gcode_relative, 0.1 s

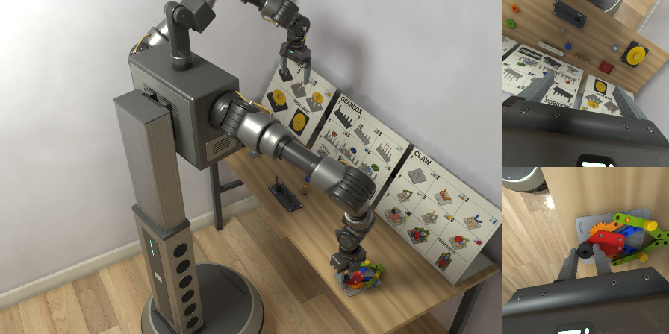R 226 -586 46, 0 0 -100, 98 -21 0, 29. L 538 -13 461, 0 0 -100, 0 100 0, 110. Base. Camera -715 -1220 1449, 50 59 -64, 75 -66 -2

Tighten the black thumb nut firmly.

T1 G91 G1 X0.0 Y0.0 Z-1.0 A0.0 B0.0 C-6.5 S0.0
